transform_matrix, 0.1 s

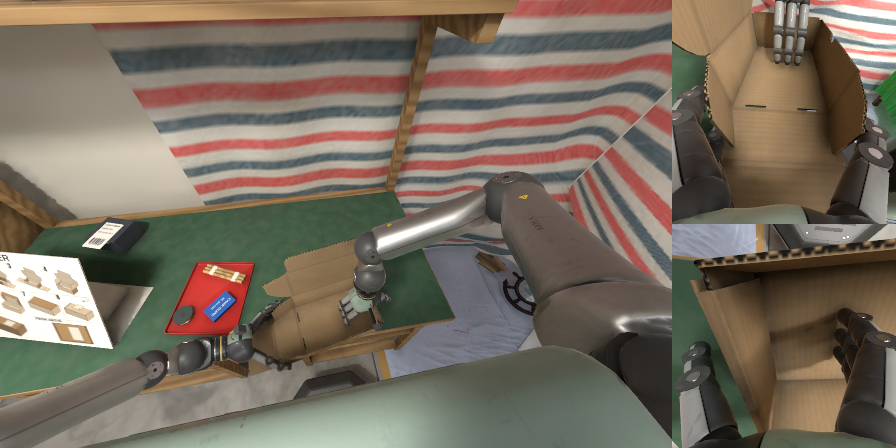R 362 -142 762, 0 -3 -100, -15 99 -3, 126, tips 0 -90 137, 23 63 148, 0 63 148, -23 65 146. L 328 110 781, 15 -94 -31, -99 -16 0, 126, tips 0 87 137, 23 -80 143, 0 -93 134, -23 -73 147. Base. Head -10 50. Camera 128 -11 1489, 63 -11 -77, -17 -99 0
right matrix: -0.988 -0.153 0.002 0.362 -0.153 0.988 -0.031 -0.142 0.003 -0.031 -1.000 0.762; gripper: 0.126; thumb: 0.000 -0.090 0.137; index: 0.023 0.063 0.148; middle: 0.000 0.063 0.148; ring: -0.023 0.065 0.146
left matrix: 0.050 -0.988 0.147 0.328 -0.303 -0.155 -0.940 0.110 0.952 0.003 -0.307 0.781; gripper: 0.126; thumb: 0.000 0.087 0.137; index: 0.023 -0.080 0.143; middle: 0.000 -0.093 0.134; ring: -0.023 -0.073 0.147
base: 0.000 0.000 0.000
head: -0.173 0.873

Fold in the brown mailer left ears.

right matrix: -0.988 -0.152 0.009 0.362 -0.152 0.986 -0.065 -0.145 0.001 -0.066 -0.998 0.756; gripper: 0.120; thumb: 0.000 -0.090 0.136; index: 0.023 0.058 0.150; middle: 0.000 0.058 0.150
left matrix: 0.049 -0.988 0.146 0.327 -0.303 -0.154 -0.941 0.117 0.952 0.002 -0.307 0.781; thumb: 0.000 0.084 0.139; index: 0.023 -0.078 0.144; middle: 0.000 -0.092 0.135
